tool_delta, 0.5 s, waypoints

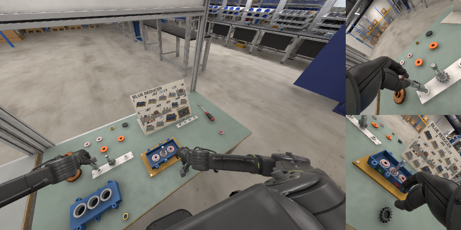R 44 611 261, 0 100 0, -53 0 84, 27, tips 13 19 105, 20 59 105, 5 59 106, -9 34 55, -18 33 50. L -417 567 235, -5 100 4, 54 7 -84, 6, tips 13 -31 105, 20 -49 105, 4 -51 106, -8 -34 48, -18 -34 43. Base. Head -20 45. Camera 1563, 0 71 70, 100 0 0

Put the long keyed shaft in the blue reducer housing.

R446489500500500500501t500500500i500500500m500500500r500501499l500500500 L551526473500500525494t500485495i499505498m500509496r500500500l500499499 B500500500
